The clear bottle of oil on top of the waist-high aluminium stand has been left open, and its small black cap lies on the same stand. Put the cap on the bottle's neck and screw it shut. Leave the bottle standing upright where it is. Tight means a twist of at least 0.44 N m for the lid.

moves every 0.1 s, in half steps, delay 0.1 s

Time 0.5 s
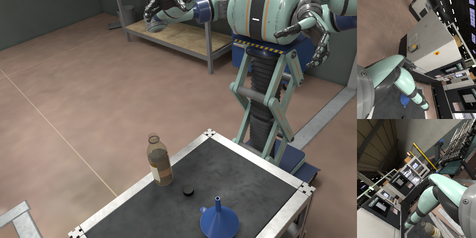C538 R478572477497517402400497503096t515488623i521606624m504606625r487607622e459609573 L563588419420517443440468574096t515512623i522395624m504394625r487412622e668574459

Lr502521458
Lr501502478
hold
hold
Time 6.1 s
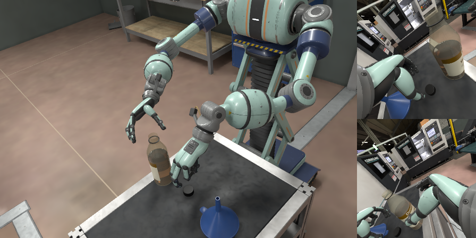C538 R451658432535542416408500462094t515492624i521601625m504601625r488602622e467643566 L482674394495600495574507567059t515490625i524416625m506416625r490460566e580643446

hold
hold
hold
R513512487 L503516505
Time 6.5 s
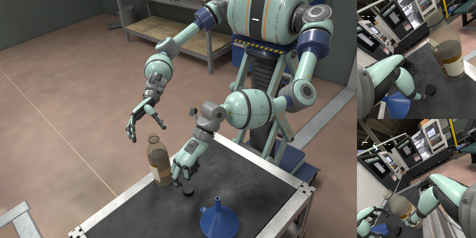C538 R451657432535542416408500462094t515492624i521601625m504601625r488602622e467643567 L482674394495600495574507567059t515490625i524416625m506416625r490460566e580643446

R520522471 L502536507
R530526455501498498500e536490432 L500552506502500501500
R533526448e543486422 L501558504
R533520448e551486418 L502554507
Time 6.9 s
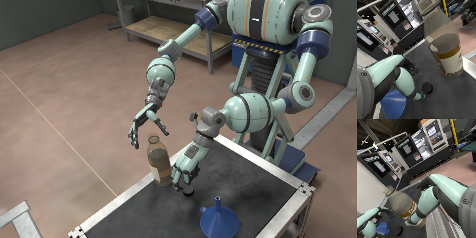C538 R455662424536542417408501461094t515492624i521601625m504601625r488602622e473643557 L481683395495600496574506567059t515490625i524416625m506416625r490460566e579647448

R533516452 L504546506
R529508463 L504534506
R525506475 L504526506
R518502491 L503512505
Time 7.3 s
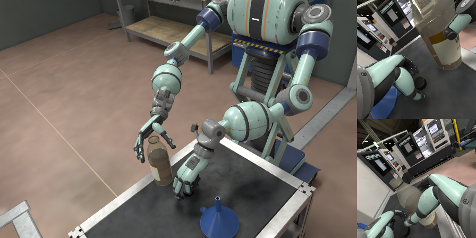C538 R459665414536542417408500461094t515492624i521601625m504601625r488602622e480642548 L481692395495600496573506568059t515490625i524416625m506416625r490460566e579650449

Lt500499500
hold
hold
hold
